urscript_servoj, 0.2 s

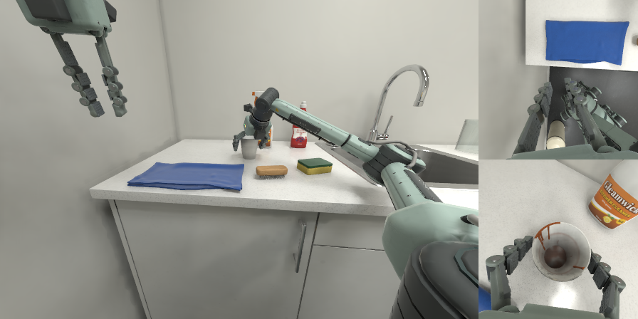R joints 86 76 -61 101 -117 86 44, 615 -499 44, 61 -27 -75, -41 -91 0, 100. L joints 132 6 -90 62 -61 101 -148, 543 -67 217, 21 -12 -97, -49 -87 0, 28. Torso joints 231. Camera 140 -59 222, 73 -60 -34, -63 -77 0
servoj([1.4981, 1.3207, -1.0590, 1.7684, -2.0405, 1.5032, 0.7754]) # right
rq_move(35) # right
servoj([2.3047, 0.1035, -1.5650, 1.0763, -1.0697, 1.7582, -2.5916]) # left
rq_move(194) # left
set_torso([0.231])

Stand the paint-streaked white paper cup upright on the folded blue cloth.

servoj([1.4952, 1.3227, -1.0592, 1.7702, -2.0424, 1.4961, 0.7775]) # right
servoj([2.3044, 0.1030, -1.5650, 1.0751, -1.0695, 1.7590, -2.5920]) # left
